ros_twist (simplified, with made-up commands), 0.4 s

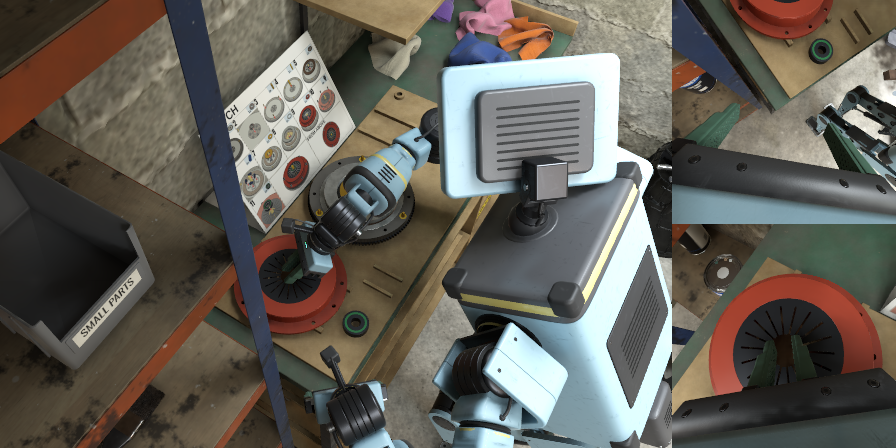R 548 209 67, 41 41 -81, 71 -70 0, 21. L 289 398 154, 33 -35 -88, -72 -70 0, 110. Base. Camera 89 724 1237, 31 -48 -82, -84 -55 0

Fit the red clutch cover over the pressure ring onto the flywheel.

right_twist: {linear: {x: -0.002, y: -0.001, z: 0.023}, angular: {x: 0.00, y: 0.00, z: 0.00}}
right_gripper: {position: 0.032}
left_twist: {linear: {x: 0.000, y: 0.000, z: 0.000}, angular: {x: 0.00, y: 0.00, z: 0.00}}
left_gripper: {position: 0.110}
cmd_vel: {linear: {x: 0.000, y: 0.000}, angular: {z: 0.000}}
